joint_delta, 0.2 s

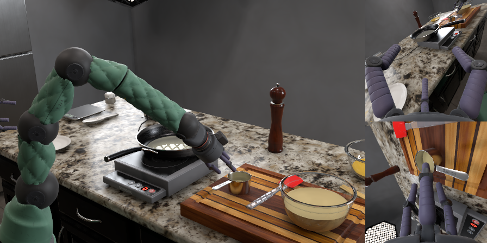R joints 81 -11 15 106 56 19 -17, 185 -740 163, 39 -54 -74, -78 23 -58, 50. L joints 6 22 22 87 67 80 59, 535 17 250, -3 -100 -7, -99 2 14, 102. Torso joints 206. Camera -1085 -531 784, 94 -5 -34, -7 -100 -3

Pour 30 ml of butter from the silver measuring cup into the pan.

R503480566490598488392500
